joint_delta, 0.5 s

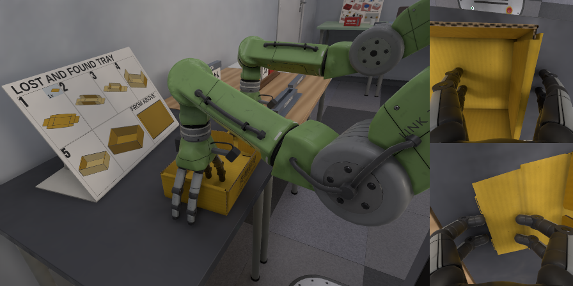R joints 9 -32 70 52 41 -109 -54, 429 -231 761, 2 9 -100, 17 98 10, 46, tips 18 -32 131, 18 30 130, -18 30 130, -18 -30 131. L joints -19 -15 33 86 133 130 64, 409 87 774, 1 0 -100, -3 100 0, 126, tips 19 74 147, 18 -75 146, -18 -74 147, -18 74 147. Torso joints 712. Base. Camera 146 481 1169, 43 -76 -49, -88 -46 -5

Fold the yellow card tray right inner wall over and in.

R493504506488514487517487t500505499i500496498m500496498r500505498 L477511490476468496518491t500500500i500509503m500505502r500500500 T499
